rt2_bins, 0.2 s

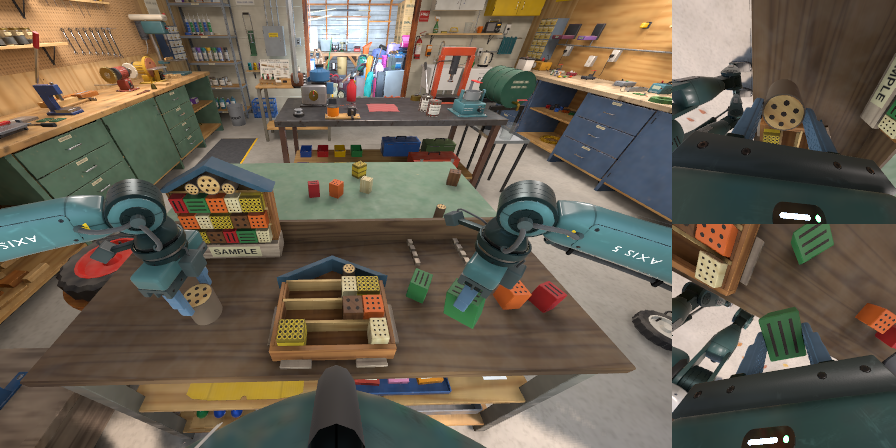R 377 -254 189, 2 1 -100, 71 -70 1, 47. L 376 271 189, 0 0 -100, 100 -8 0, 55. Base. Head 0 40. Camera 114 0 586, 77 0 -64, 0 -100 0

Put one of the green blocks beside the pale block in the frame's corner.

0 127 156 126 134 123 154 168 128 128 128 128 128 128 149 128 128 128 128 128
